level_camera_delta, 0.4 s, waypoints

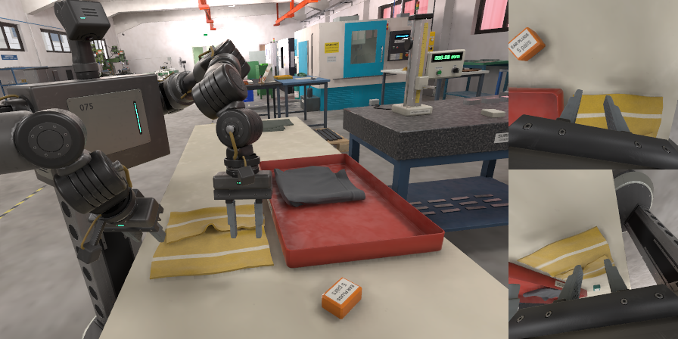R -238 327 529, 6 82 57, -99 0 11, 40. L -39 330 529, -2 99 -17, -99 0 11, 40. Base. Camera 444, -2 35 94, 100 7 0

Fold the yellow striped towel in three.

R500501498500500500500 L500501498500500500500 B500500497
